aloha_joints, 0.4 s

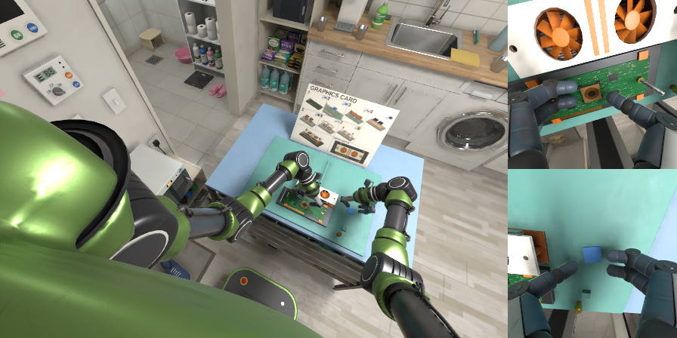R joints 6 26 57 39 -94 73, 599 -201 40, 0 2 -100, 17 -98 -2, 35, tips 0 -26 129, 12 26 131, -12 26 131. L joints -15 20 65 49 -89 84, 530 -8 47, -6 -15 -99, -31 -94 16, 38, tips 0 27 130, 12 -27 131, -12 -28 131. Torso joints 785. Base. Camera 96 30 917, 47 24 -85, 46 -89 0
[-0.258, 0.341, 1.135, 0.859, -1.561, 1.458, 0.30, 0.000, 0.027, 0.130, 0.012, -0.027, 0.131, -0.012, -0.028, 0.131, 0.101, 0.449, 0.991, 0.688, -1.646, 1.273, 0.28, 0.000, -0.026, 0.129, 0.012, 0.026, 0.131, -0.012, 0.026, 0.131, 0.785, 0.000, 0.000, 0.000]

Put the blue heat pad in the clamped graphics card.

[-0.265, 0.338, 1.129, 0.853, -1.552, 1.445, 0.24, 0.000, 0.024, 0.129, 0.012, -0.023, 0.131, -0.012, -0.023, 0.131, 0.098, 0.450, 0.976, 0.671, -1.631, 1.264, 0.23, 0.000, -0.022, 0.128, 0.012, 0.022, 0.130, -0.012, 0.023, 0.130, 0.785, 0.000, 0.000, 0.000]
